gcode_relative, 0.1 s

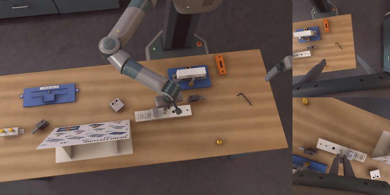R 655 -256 133, 0 0 -100, 18 -98 0, 15. L 645 249 376, 0 0 -100, 0 100 0, 128. Base. Camera 1017 -410 1413, -32 4 -95, 12 99 0

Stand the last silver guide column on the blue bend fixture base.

T1 G91 G1 X-4.2 Y0.9 Z11.6 A0.0 B0.0 C0.0 S0.1
